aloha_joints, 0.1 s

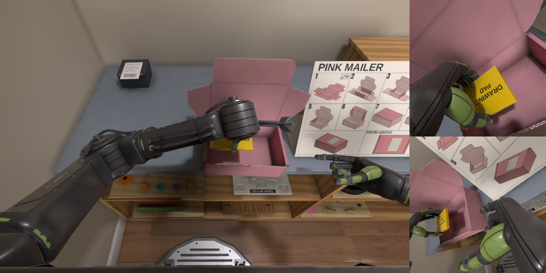R joints -40 44 37 116 113 -60 43, 317 -316 129, 11 99 -12, 83 -16 -53, 72, tips 15 -12 123, 15 106 123, 6 44 75, -10 41 66, -21 39 59. L joints 57 2 -71 104 20 -106 73, 430 -87 109, 1 1 -100, -100 6 -1, 74, tips 16 -4 125, 21 -92 126, 4 -92 126, -12 -92 122, -28 -89 109. Torso joints 352. Base. Head 0 54. Camera 94 -4 571, 59 0 -81, 0 -100 0
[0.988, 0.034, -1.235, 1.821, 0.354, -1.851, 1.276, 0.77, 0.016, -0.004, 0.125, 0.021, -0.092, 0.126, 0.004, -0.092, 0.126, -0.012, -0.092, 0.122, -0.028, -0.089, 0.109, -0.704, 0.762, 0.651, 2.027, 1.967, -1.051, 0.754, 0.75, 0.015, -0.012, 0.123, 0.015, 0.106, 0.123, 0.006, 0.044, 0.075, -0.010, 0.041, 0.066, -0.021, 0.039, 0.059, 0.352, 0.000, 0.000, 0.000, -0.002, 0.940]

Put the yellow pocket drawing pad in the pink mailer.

[0.935, 0.045, -1.311, 1.759, 0.301, -1.740, 1.315, 0.61, 0.015, -0.046, 0.118, 0.020, -0.067, 0.125, 0.004, -0.079, 0.124, -0.012, -0.085, 0.122, -0.028, -0.089, 0.109, -0.704, 0.761, 0.650, 2.028, 1.966, -1.050, 0.753, 0.75, 0.015, -0.012, 0.123, 0.016, 0.105, 0.124, 0.006, 0.044, 0.075, -0.010, 0.041, 0.065, -0.021, 0.039, 0.059, 0.352, 0.000, 0.000, 0.000, -0.005, 0.939]
